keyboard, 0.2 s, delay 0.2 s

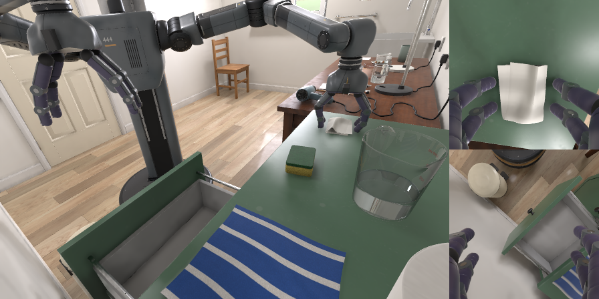R -296 152 458, 0 100 0, 99 0 16, 151, tips 22 -87 176, 22 87 176, -22 87 176, -22 -87 176. L 360 341 691, 2 100 -1, -89 2 46, 88, tips 22 53 176, 22 -54 176, -22 -54 176, -22 53 176. Camera 1160, -4 52 86, 100 8 0

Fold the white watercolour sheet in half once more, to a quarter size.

L> x22 thumb 0 -5 0 index 0 8 0 middle 0 8 0 ring 0 -7 0
